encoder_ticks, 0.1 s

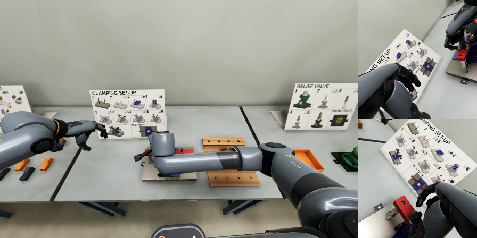R joints 46 30 -76 116 16 -81 76, 451 81 133, -3 1 -100, 95 31 -3, 21, tips 18 20 107, 26 72 109, 6 44 74, -13 40 66. L joints -27 93 12 132 80 -40 7, 459 321 223, 0 0 -100, -85 53 0, 57, tips 17 -10 124, 27 -84 125, 6 -84 125, -13 -40 67. Torso joints 791. Base. Head -4 47. Camera 130 -5 688, 68 -4 -73, -6 -100 0
2570,2386,1180,3368,2235,1131,2913,21,18,20,107,26,72,109,6,44,74,-13,40,66,1745,3107,2179,3554,2957,1593,2125,57,17,-10,124,27,-84,125,6,-84,125,-13,-40,67,791,0,0,2048,2006,2582

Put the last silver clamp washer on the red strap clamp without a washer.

2575,2386,1189,3378,2245,1118,2909,21,18,20,107,26,72,109,6,44,74,-13,40,66,1745,3107,2180,3554,2956,1593,2125,57,17,-9,124,27,-84,125,6,-84,125,-13,-40,67,791,0,0,2048,2005,2582
